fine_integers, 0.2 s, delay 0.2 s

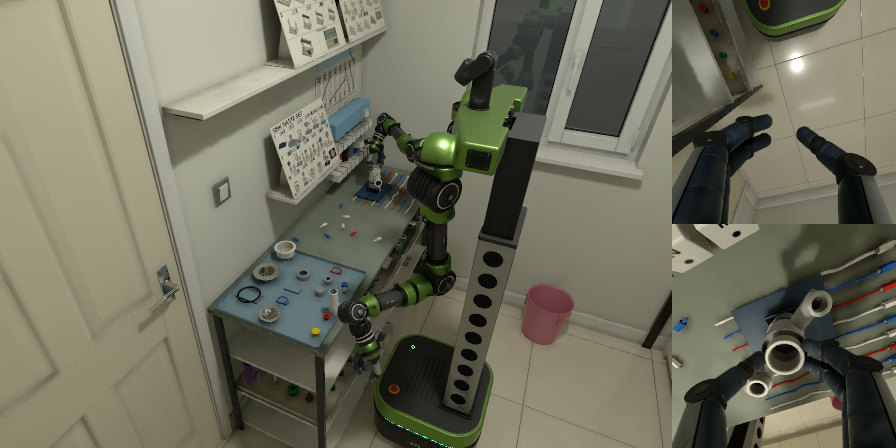R 586 -611 934, 0 0 -100, -30 -95 0, 38, tips 0 -27 145, 12 28 147, -12 27 147. L 160 477 765, 0 0 -100, -94 35 0, 26, tips 0 22 146, 12 -21 146, -12 -21 146. Base. Camera -167 1356 1980, 37 -74 -56, -89 -45 0
58645,-61062,93432,-31028,4791,15,3785,0,-2741,14512,1152,2790,14653,-1152,2718,14684,15993,47709,76468,17927,-25792,-75,2631,0,2240,14572,1151,-2101,14630,-1152,-2101,14630,0,0,0

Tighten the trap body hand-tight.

58781,-61160,93357,-26433,17027,114,2028,0,-2045,14418,1152,2290,14553,-1152,2055,14555,16006,47724,76459,17923,-25786,-59,2608,0,2236,14576,1151,-2091,14635,-1151,-2091,14635,1,-8,-2
